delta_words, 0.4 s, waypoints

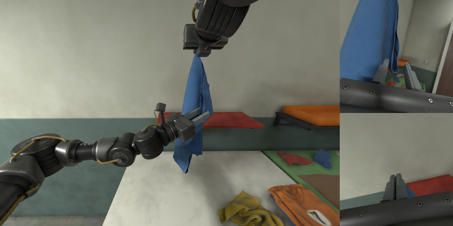R 95 -62 472, 2 17 98, 100 0 -2, 3. L 114 150 405, 85 -30 44, 46 0 -89, 35. Base. Head 0 20. Camera 1435, 0 34 94, 100 0 0

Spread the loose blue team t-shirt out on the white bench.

R right 0 tipaway 0 L right 4 up 2 away 1 tipaway 1 tipright 1 close 5 B500500500
